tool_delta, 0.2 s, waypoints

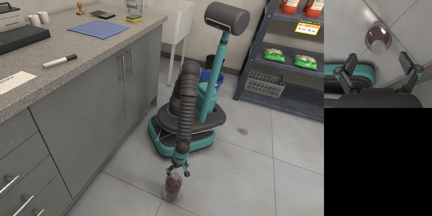R 160 993 623, 0 100 0, -91 0 -41, 96. Camera 1284, 5 63 77, 100 -7 0

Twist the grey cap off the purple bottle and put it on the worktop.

R494500538500500500464
